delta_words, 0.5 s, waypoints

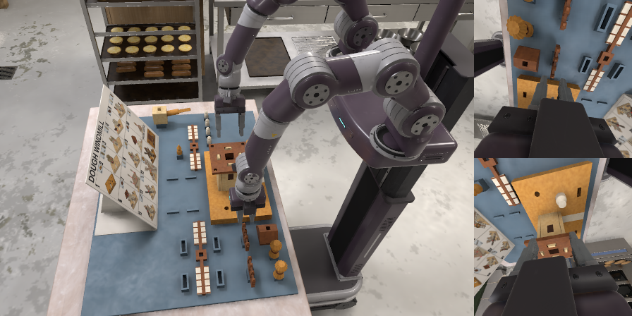R 14 818 849, 4 93 -37, 99 0 13, 64. L 66 894 570, 2 100 -1, -99 2 -15, 24. Base. Camera 1914, 3 74 67, 100 -5 0

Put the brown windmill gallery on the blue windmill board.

R right 41 up 26 near 77 tipnear 12 tipright 2 L right 0 tipaway 0 B500500500
